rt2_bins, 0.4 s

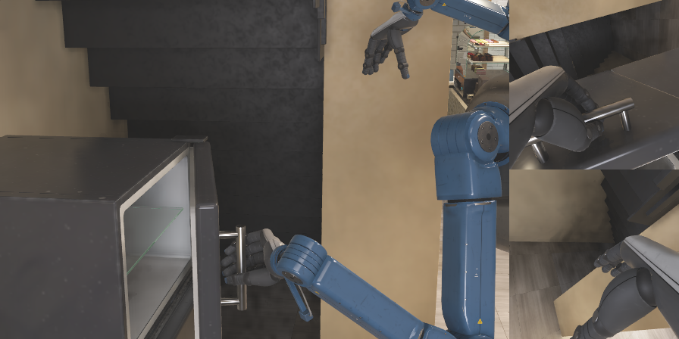R 693 -137 1690, 0 0 -100, 100 0 0, 136, tips 21 -15 175, 30 148 177, 6 149 178, -18 150 173, -40 147 146. L 385 667 1298, 78 47 -41, -52 86 0, 0, tips 23 -64 173, 30 -78 177, 6 -69 176, -18 -71 173, -39 -75 154. Camera -863 1493 1945, 79 -56 -25, -58 -81 -1

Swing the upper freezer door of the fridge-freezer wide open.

0 128 128 128 128 128 128 0 128 128 128 128 128 128 128 128 128 128 128 128 128 128 128 121 114 127 128 129 122 255 128 128 128 128 127 129 128 128 128 128 128 128 128 128 128
